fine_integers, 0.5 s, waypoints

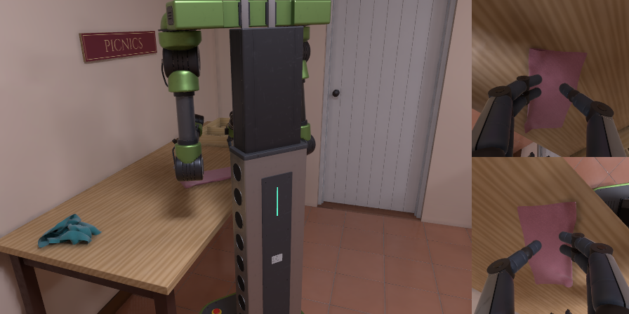R 442 -116 132, 14 0 -99, -99 2 -14, 27, tips 0 -23 145, 12 21 147, -12 22 147. L 440 117 131, 14 0 -99, 99 5 14, 27, tips 0 23 145, 12 -21 147, -12 -21 146. Base. Camera -1131 596 726, 85 -39 -34, -43 -90 -3
44215,-11607,13174,-21263,21744,-1528,2697,0,-2257,14535,1151,2144,14655,-1152,2156,14682,44041,11682,13071,20959,21940,1460,2691,0,2274,14549,1151,-2130,14687,-1151,-2124,14648,0,0,0

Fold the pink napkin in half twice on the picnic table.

44144,-11754,13185,-21247,21731,-1500,2725,0,-2308,14548,1151,2145,14667,-1152,2172,14633,43971,11538,13122,20972,21948,1497,2712,0,2325,14512,1151,-2173,14641,-1152,-2150,14649,238,-7497,1509
